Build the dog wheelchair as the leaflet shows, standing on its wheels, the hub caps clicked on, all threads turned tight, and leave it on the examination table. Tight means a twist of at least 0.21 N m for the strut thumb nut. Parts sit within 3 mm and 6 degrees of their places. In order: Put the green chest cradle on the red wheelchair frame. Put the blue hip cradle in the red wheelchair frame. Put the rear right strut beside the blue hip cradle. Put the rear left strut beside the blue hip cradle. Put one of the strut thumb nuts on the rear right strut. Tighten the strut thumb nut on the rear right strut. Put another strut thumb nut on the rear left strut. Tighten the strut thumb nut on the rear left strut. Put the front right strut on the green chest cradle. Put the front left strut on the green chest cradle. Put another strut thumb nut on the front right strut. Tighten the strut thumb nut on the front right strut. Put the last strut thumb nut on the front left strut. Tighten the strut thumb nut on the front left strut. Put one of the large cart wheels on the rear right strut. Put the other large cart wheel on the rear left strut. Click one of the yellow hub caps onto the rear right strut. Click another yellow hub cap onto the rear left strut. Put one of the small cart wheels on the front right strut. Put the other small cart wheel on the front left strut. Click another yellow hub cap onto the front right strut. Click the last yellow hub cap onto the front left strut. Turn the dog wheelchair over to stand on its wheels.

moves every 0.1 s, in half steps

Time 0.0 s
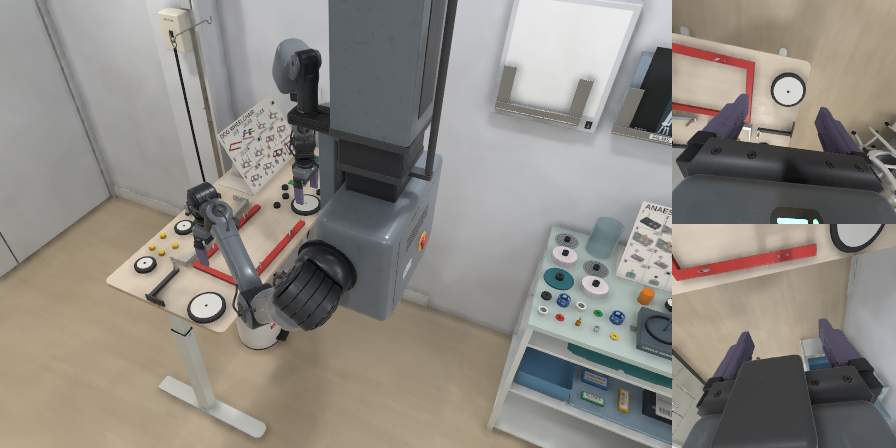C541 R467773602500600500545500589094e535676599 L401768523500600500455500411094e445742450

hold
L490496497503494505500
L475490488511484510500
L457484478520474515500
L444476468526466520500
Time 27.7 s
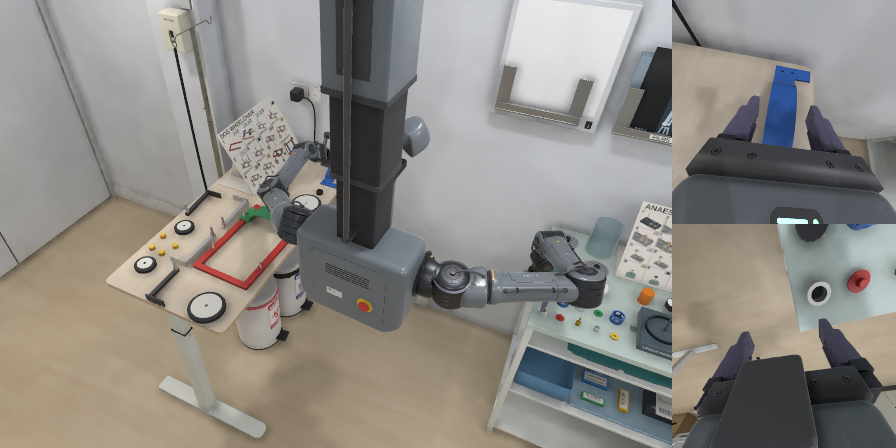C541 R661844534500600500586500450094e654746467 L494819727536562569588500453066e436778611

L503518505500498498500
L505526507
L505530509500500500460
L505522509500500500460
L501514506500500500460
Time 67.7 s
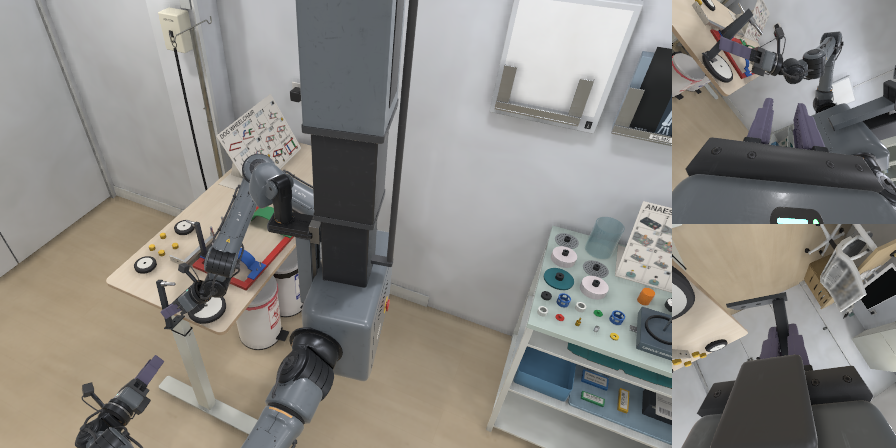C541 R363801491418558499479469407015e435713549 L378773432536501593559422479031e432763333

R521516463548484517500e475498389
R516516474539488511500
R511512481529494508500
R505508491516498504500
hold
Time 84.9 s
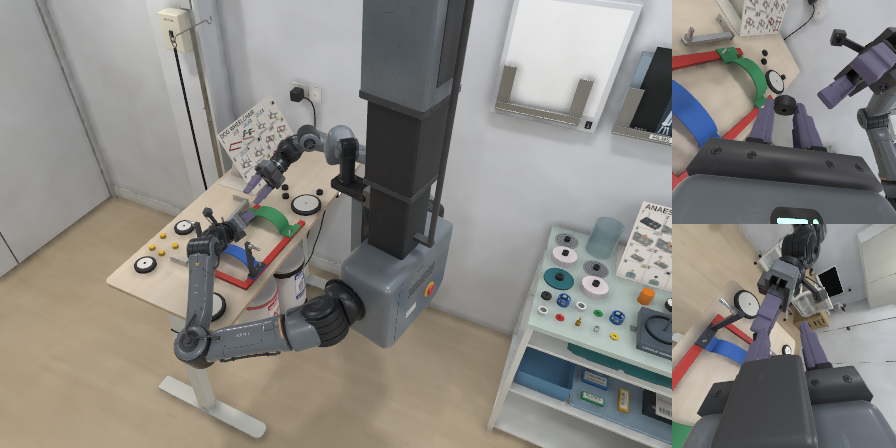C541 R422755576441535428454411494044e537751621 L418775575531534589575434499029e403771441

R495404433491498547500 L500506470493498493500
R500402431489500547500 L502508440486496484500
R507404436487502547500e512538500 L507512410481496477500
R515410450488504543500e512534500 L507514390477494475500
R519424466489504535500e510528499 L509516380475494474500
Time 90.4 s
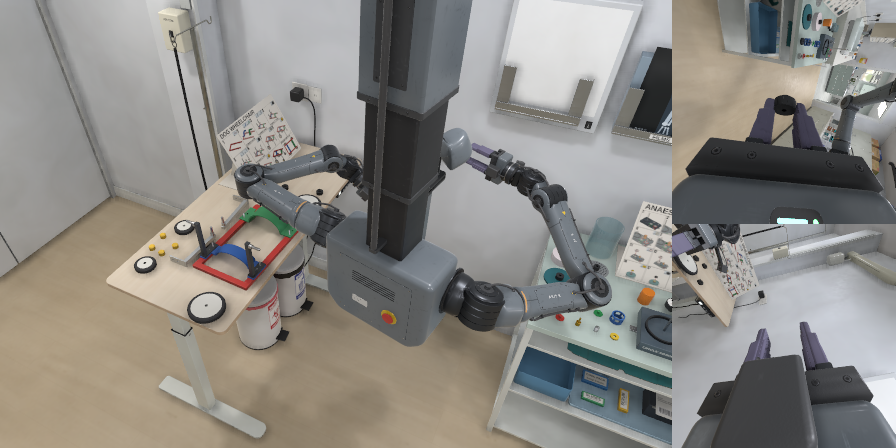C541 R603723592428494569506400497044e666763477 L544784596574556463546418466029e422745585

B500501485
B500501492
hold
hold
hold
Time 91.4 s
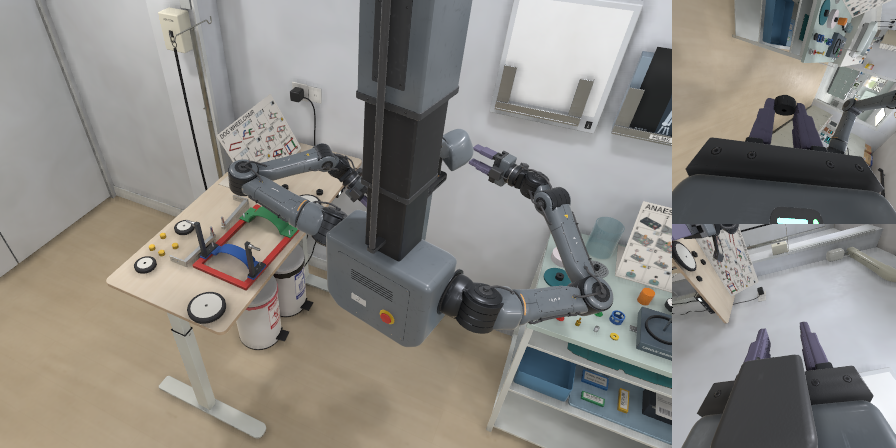C541 R604723590429494570506400497044e666763473 L530786595568562461557421477029e419736578

L379514497483488524500
L377514497483488522500
L375512497485490520500e487448432
L373512496487490520500e498446441
L375512499487488520500
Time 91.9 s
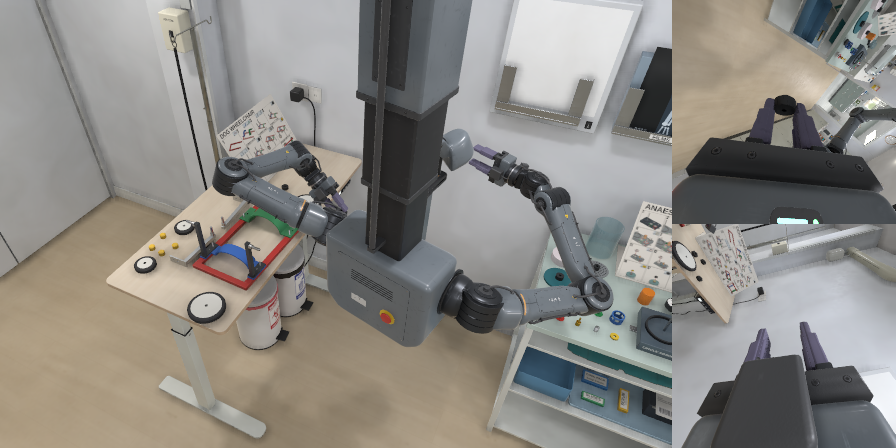C541 R604723590429494570506400497044e666763473 L496789595560569459574432495029e413720558

L375512499487488520500
L375512497487490520500
L373512496487490520500
L375514499489488519500
L375516499489488519500
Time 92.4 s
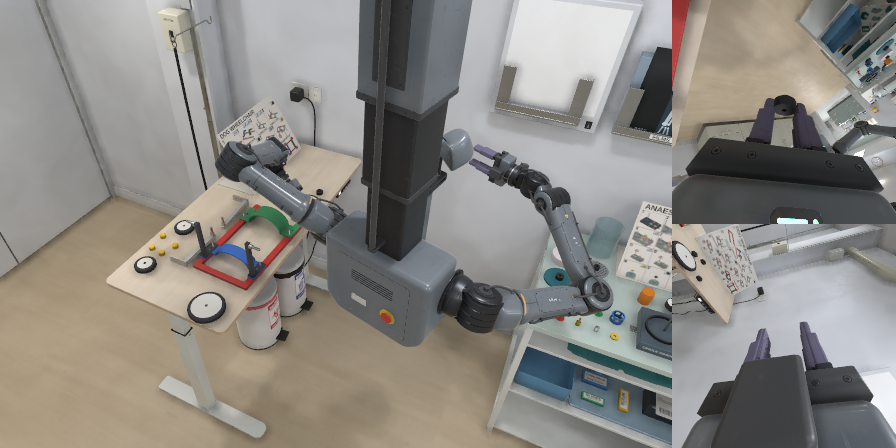C541 R604723590429494570506400497044e666763473 L461793595553574458584447511029e421703552

L375518497489488521500
L375518497489488521500
L375520499491488519500
L373522498491488521500
L373524496491488521500
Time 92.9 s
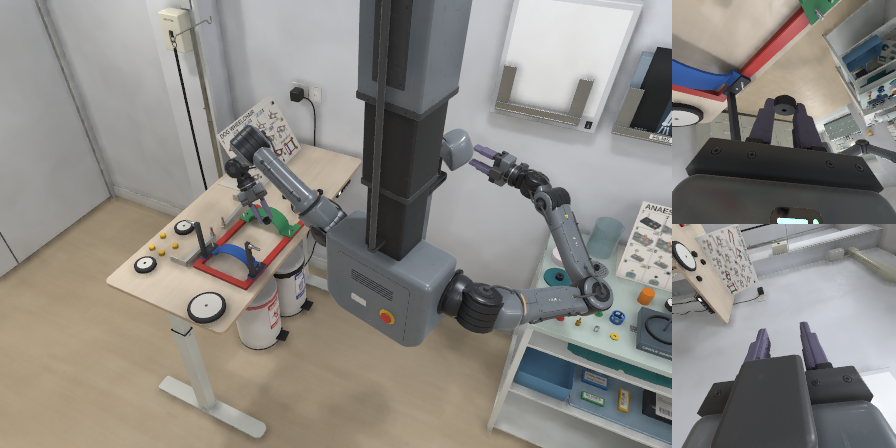C541 R604723590429494570506400497044e666763473 L426797595544579458590465526029e431697564

L375528497491486521500
L377530497491484521500
L377534497491484523500
L377540497492484525500
L379546497492484525500
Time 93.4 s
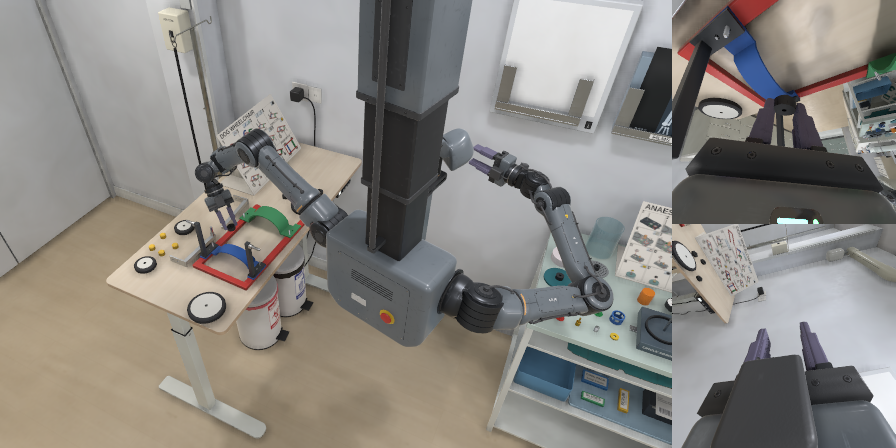C541 R604723590429494570506400497044e666763473 L393806595534584458589486543029e431709579

L389550497492482525500
L408552497495484523500
L442554498496490516500
L476552499
L494534499499498504500
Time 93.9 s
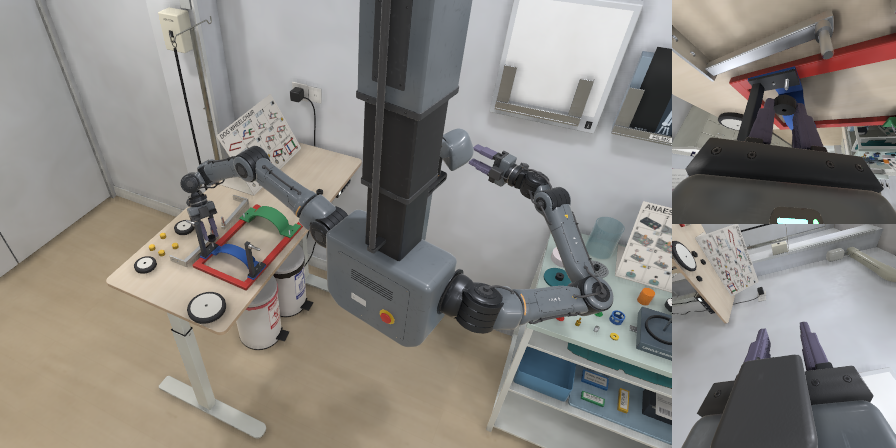C541 R604723590429494570506400497044e666762473 L376819595527586457585500552029e426727585

hold
hold
hold
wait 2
L500502500
hold
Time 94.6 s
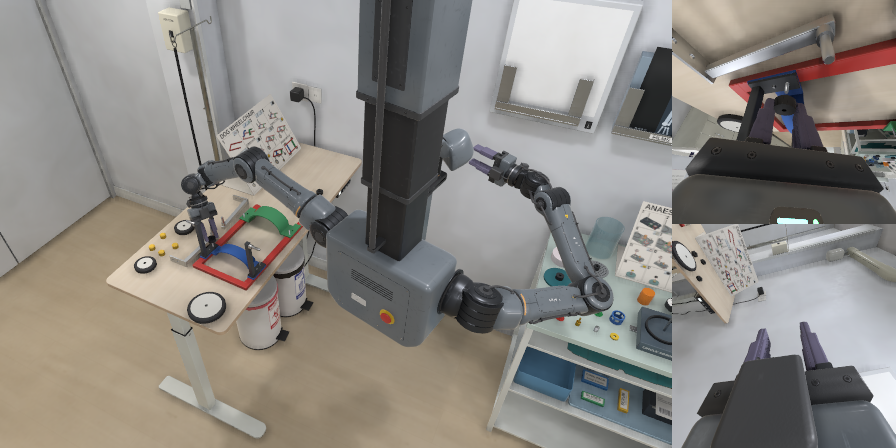C541 R604723590429494570506400497044e666763473 L376819595526587457585500552029e425728584

hold
hold
L500502502
L497504504502500500500
L500506502
L500508500
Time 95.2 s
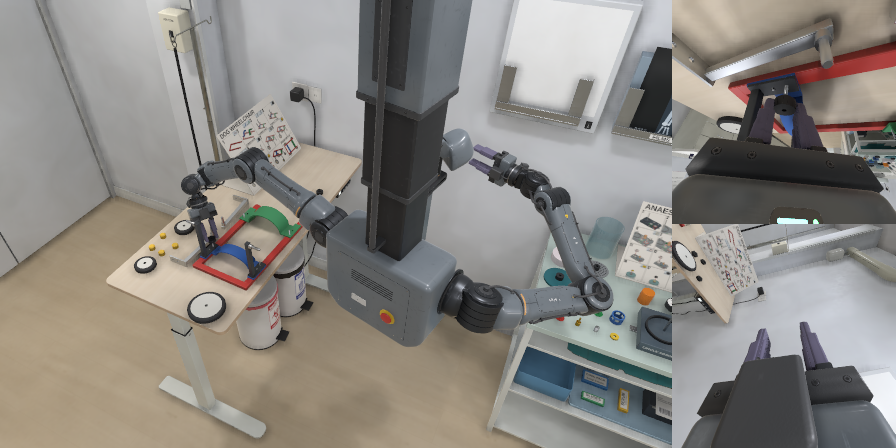C541 R604723590429494570506400497044e666763473 L376820595526587458585500552029e425728584

L500512500
L500512500
hold
L500502500
hold
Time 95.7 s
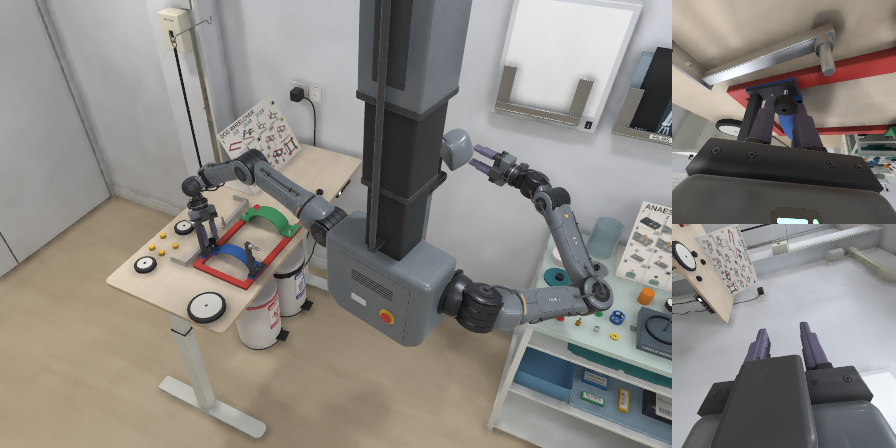C541 R604723590429494570506400497044e666763473 L376822595526587458585500552029e425730584

hold
L500510500
L500518500
L502514500
hold
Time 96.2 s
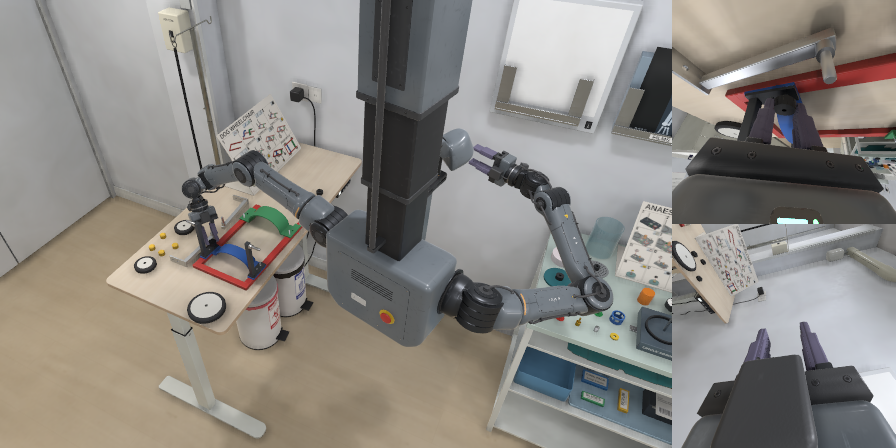C541 R604723590429494570506400497044e666762473 L376824595526587458585500552029e424731584

hold
hold
L502506498500504500500
L500504498500518500500
L500504498500536500500
L500504498500546500500
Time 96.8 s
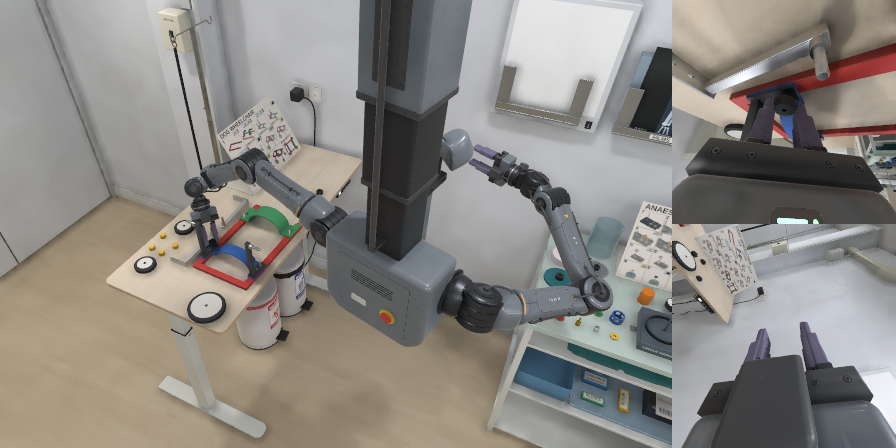C541 R604723590429494570506400497044e666763473 L375824595520587455592500540028e426729585

L500504498500550500500
L498504498500554500500e514470500
L498504500500560498500
L498504500500566498500
L498504500502572498500
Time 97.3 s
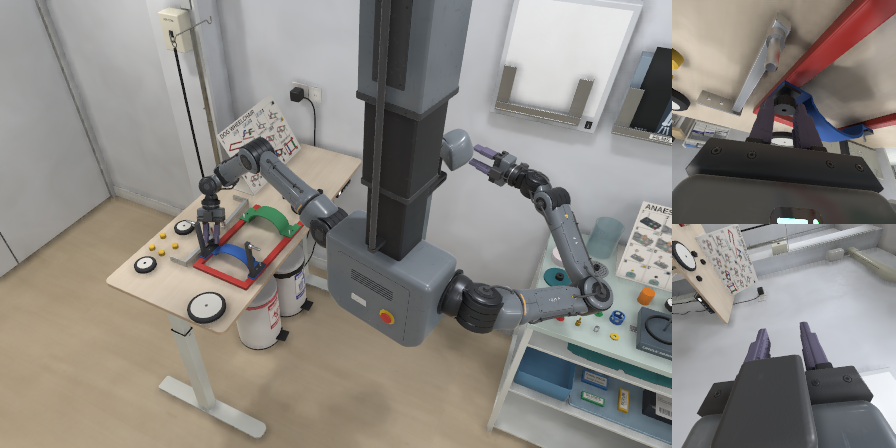C541 R604723590429494570506400497044e666763473 L375824595494587451599500487028e431719586

L498504500500578498500
L498504502500580500500
L498504502500580498500
L498504502500580498500
L498504502500578498500
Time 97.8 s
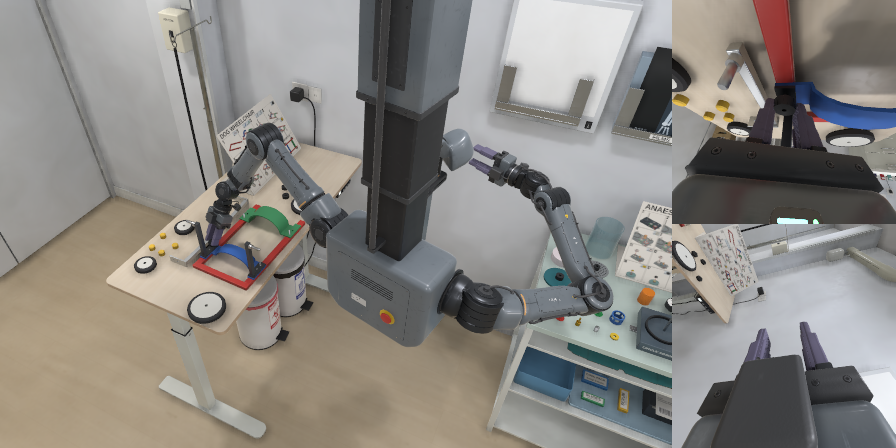C541 R604723590429494570506400497044e666763473 L374824596462587469564500423028e439705584

L498504502500574498500
L500504502500570500500
L500504502498564500500
L500504502498556498500
L500502502498552498510
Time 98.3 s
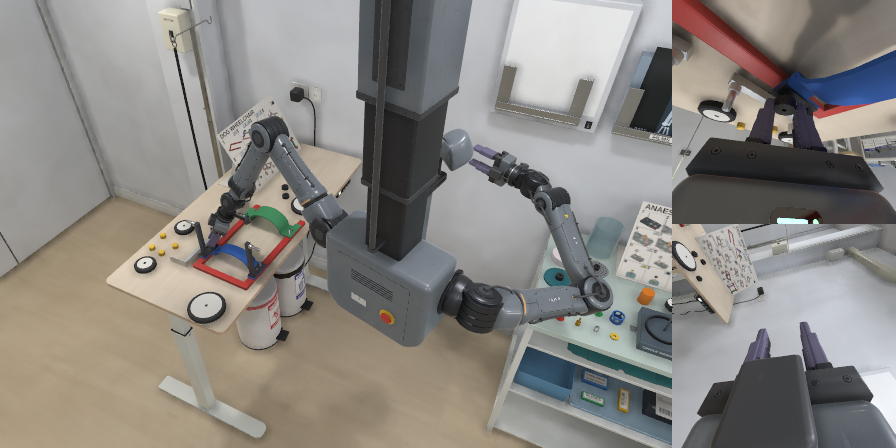C541 R604723590429494570506400497044e666763474 L374824596451587497506500400028e443698581

L500502502498548500509
L500502502500542500500e492496487
L500502502500524500500
hold
hold
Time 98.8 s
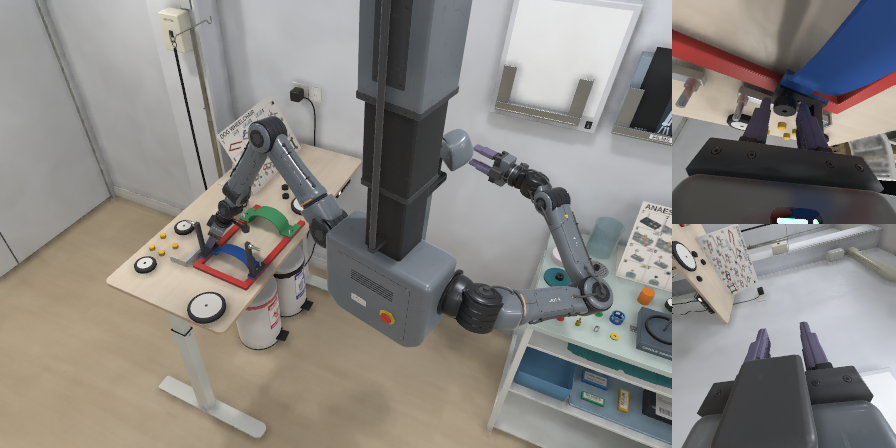C541 R604723590429494570506400497044e666763474 L374825597452587512477500403037e442697579

hold
hold
hold
L498500498500478502500
L496500497500454502500
L496500497500442500500
